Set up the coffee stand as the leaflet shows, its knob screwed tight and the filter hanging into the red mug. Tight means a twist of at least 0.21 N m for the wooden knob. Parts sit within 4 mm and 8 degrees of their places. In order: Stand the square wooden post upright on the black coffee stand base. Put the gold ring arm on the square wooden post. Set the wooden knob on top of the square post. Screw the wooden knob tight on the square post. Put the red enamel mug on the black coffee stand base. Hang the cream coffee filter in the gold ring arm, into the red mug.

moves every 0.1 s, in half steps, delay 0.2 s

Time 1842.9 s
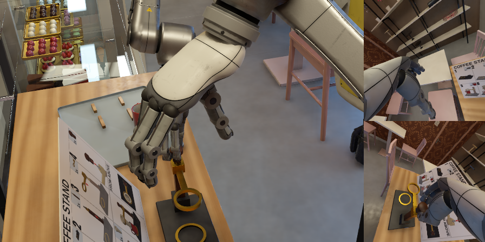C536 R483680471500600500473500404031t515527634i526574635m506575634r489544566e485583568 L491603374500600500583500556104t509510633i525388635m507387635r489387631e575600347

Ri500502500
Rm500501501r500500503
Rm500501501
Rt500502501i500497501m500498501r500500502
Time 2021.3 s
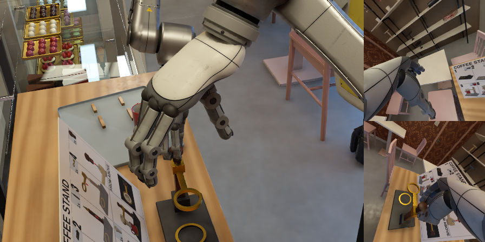C536 R483680471500600500473500404025t515529634i526570635m507571635r489544571e485583568 L491603375500600500583500556104t509510633i525388635m507387635r489387631e575600347

Rt502522493i499490497m499491496r500500497
Rt502521493i499489497m499490496r500500497
Rt501521493m500491497r500500497
Rt501521493r500500497
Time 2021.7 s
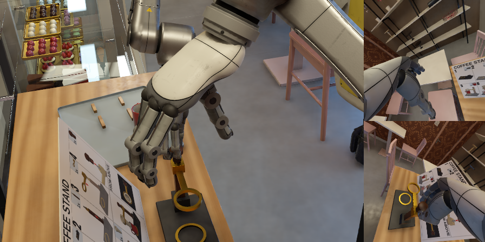C536 R483680471500600500473500404022t516532633i525569635m506570634r489544568e485583568 L491603375500600500583500556104t509510633i525388635m507387635r489387631e575600347

Rt501521493r500501497
Rt500511497i499495498m500496498r500500499
Rt500500499i499500500m499500500r500500502
Rt500499500i500501500
Rm500501500
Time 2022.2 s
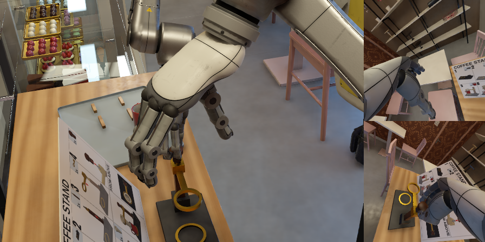C536 R483680471500600500473500404022t515532633i526569635m506570634r489544564e485583568 L491603375500600500583500556104t509510633i525388635m507387635r489387631e575600347

Rt500501500i500501500
Rt500500499i500502500m500502500
Rt500498500i500504500m500504500
Rt500497500m500503500
hold
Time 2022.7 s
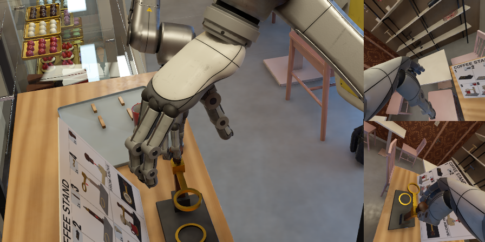C536 R483680471500600500473500404026t515529633i526571635m506571634r489544566e485583568 L491603374500600500583500556104t509510633i525388635m507387635r489387631e575600347

Ri500501500m500501500r500500502
Rt500499500i500502500r500500503
Rt500499501m501502501r500500504
Rt500499501
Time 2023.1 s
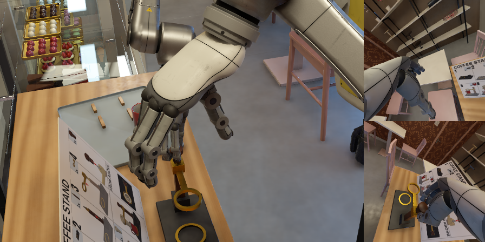C536 R483680471500600500473500404032t515526633i526575635m506575634r489544568e485583568 L491603374500600500583500556104t509510633i525388635m507387635r489387631e575600347

Rt500499501
Rt500503500i500498500m500497500
Rt501506500i500497501m500495500
Rm500495500
Rt501505500i500496500m500495500
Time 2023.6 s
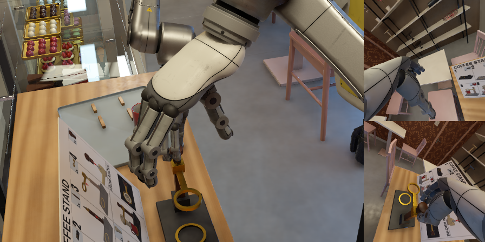C536 R483680471500600500473500404030t515528634i526575635m507574635r489544571e485583568 L491603374500600500583500556104t509510633i525388635m507387635r489387631e575600347

Rt500501500i500499500m500499500
Rt501509497i499495498m500496498r500500499
Rt502518494i499492497m500492496r500500497
Rt502522493i499490497m499490496
Rt502522493m499490496r500500497
Rt501515496i499495499m499493498r500500497
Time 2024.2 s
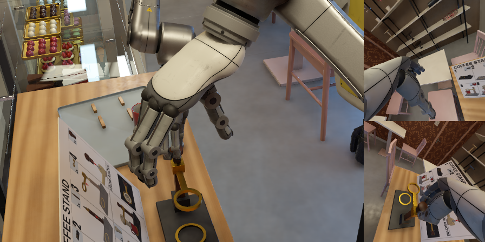C536 R483680471500600500473500404023t515531634i525570634m507570635r489544570e485583568 L491603375500600500583500556104t509510633i525388635m507387635r489387631e575600347

Rt501514496r500500497
Rt501514496r500500497
Rt501514496r500501497
Rt500507498i499497499m500497499r500500499
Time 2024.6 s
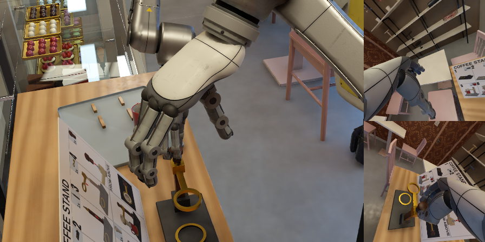C536 R483680471500600500473500404022t516532634i526570635m506570635r489544565e485583568 L491603375500600500583500556104t509510633i525388635m507387635r489387631e575600347

Rt500501500i501500500m501500500r500500502
Rt500499500i500501500m500501500
Ri500501500
Rt500500499i500501500m500501500
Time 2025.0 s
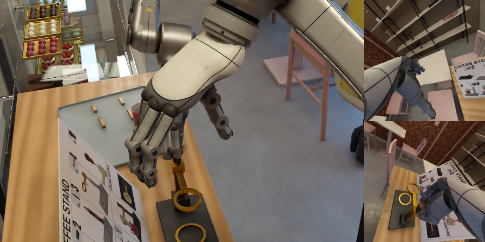C536 R483680471500600500473500404025t515530634i526571635m506571635r489544565e485583568 L491603374500600500583500556104t509510633i525388635m507387635r489387631e575600347

Rt500500499i500502500m500502500
Rt500497500i500504500m500504500
Rt499497500i500503500
Ri500501500
Rt500498500i500501500m500501500r500499502
Rm500501500r500499504
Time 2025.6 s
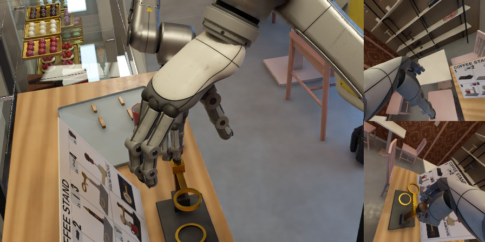C536 R483680471500600500473500404032t515527634i526574635m506575635r489544566e485583568 L491603374500600500583500556104t509510633i525388635m507387635r489387631e575600347

Ri500502500r500499504
Ri500502501r500500503
hold
Rt500502500i500498500m501497500r500500501
Rt501503501i500495500m501495500r500500501
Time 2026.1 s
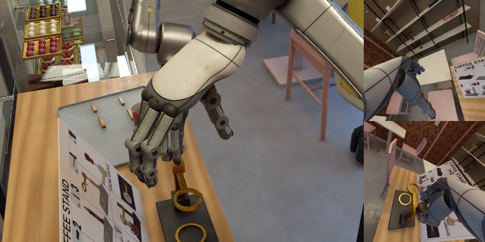C536 R483680471500600500473500404035t515526634i526577636m506576635r489543570e485583568 L491603374500600500583500556104t509510633i525388635m507387635r489387631e575600347

Ri500495500
Rt501503500i500496500m500495500
Rt501505500i500496500
Rt501509498i499496499m499496499r500500499
Rt501516496i499494498m499493497r500500497
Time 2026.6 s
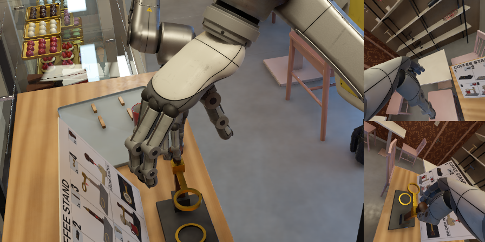C536 R483680471500600500473500404026t515529634i526571635m507571635r489543571e485583568 L491603374500600500583500556104t509510633i525388635m507387635r489387631e575600347

Rt501513496m500494497
Rt501513496m500494497r500500497
Rt500512497r500500497
Rt500513497r500500497
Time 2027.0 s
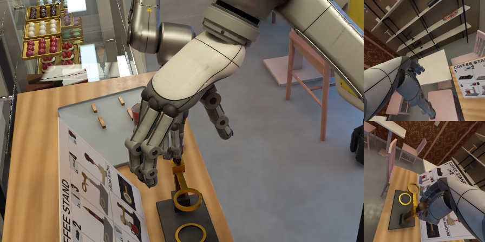C536 R483680471500600500473500404022t515531634i526569635m507570635r489543569e485583568 L491603375500600500583500556104t509510633i525388635m507387635r489387631e575600347

Rt500514496i499494498m500493497r500500497
Rt501515496i499493499m500492498r500501497
Rt500508498i499497499m500496499r500500499
Rt500499500i500501500m499500500r500500502
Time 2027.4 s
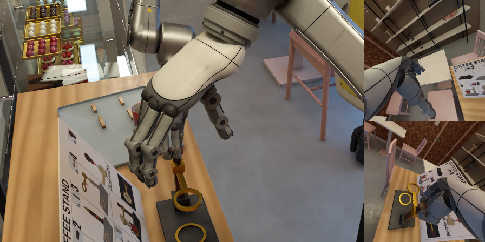C536 R483680471500600500473500404022t515531634i526569635m507570635r489544564e485583568 L491603375500600500583500556104t509510633i525388635m507387635r489387631e575600347

Rm500501500
Ri500501500
Rt500499500i500501500m500501500
Ri500502500m500502500
Rt499496500i500504500m500505499
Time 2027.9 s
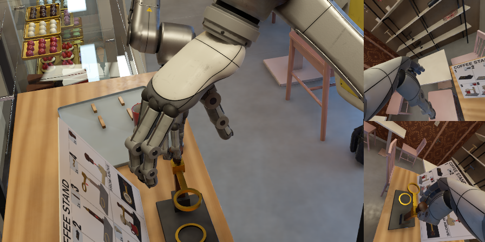C536 R483680471500600500473500404027t515529634i526571635m506571635r489544566e485583568 L491603374500600500583500556104t509510633i525388635m507387635r489387631e575600347

Ri500503500
Ri500502500m500503500r500500501
Ri500502500r500500503
Rr500500504
hold
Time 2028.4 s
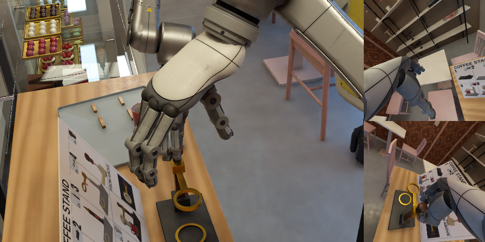C536 R483680471500600500473500404034t514525634i526574635m507576635r489544567e485583568 L491603374500600500583500556104t509510633i525388635m507387635r489387631e575600347

Rr500500502
hold
Rt501504500i500498500m500497500r500500501
Rt501505500i500497500m500496500
Rm500496500
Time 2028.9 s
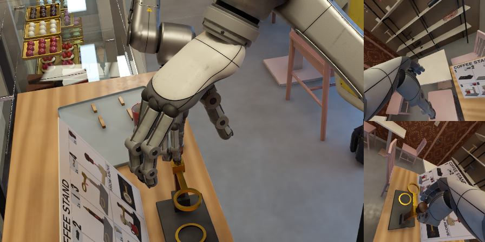C536 R483680471500600500473500404035t514525634i526576635m507576635r489543571e485583568 L491603374500600500583500556104t509510633i525388635m507387635r489387631e575600347

Rt501504500i500497500m500496500
Rt500499500i500497500m500496500
Ri500497500
Rt500501500i500501501m501500500
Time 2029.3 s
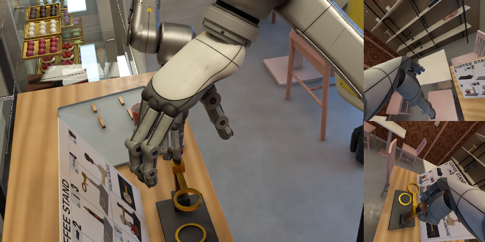C536 R483680471500600500473500404026t515530634i526572635m506571635r489544571e485583568 L491603375500600500583500556104t509510633i525388635m507387635r489387631e575600347

Rt501509498i500499500m500497499r500500499
Rt501513497i499497499m500496498r500500497
Rt501511497
Rt501512498i499496499m500493498r500500497
Rt500506499i500498500m500497499r500500499
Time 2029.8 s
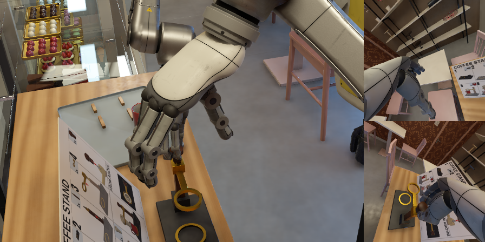C536 R483680471500600500473500404023t515531634i525570635m507570635r489544569e485583568 L491603375500600500583500556104t509510633i525388635m507387635r489387631e575600347

Rt500499500i501500500m500500501r500500502
Ri500501500m500501500
Rt500499500m500501500
Rt500499500i500502500m500502500
Ri500502500m500502500
Rt499496500i500504500m500504500
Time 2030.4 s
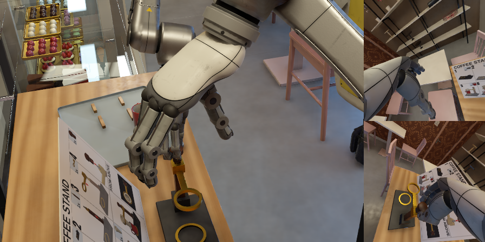C536 R483680471500600500473500404027t515529634i525571635m507572635r489544570e485583568 L491603374500600500583500556104t509510633i525388635m507387635r489387631e575600347

Rt500497500
Rm500503500
Ri500501500r500500501
Ri500501500m500501500
Rt500499500
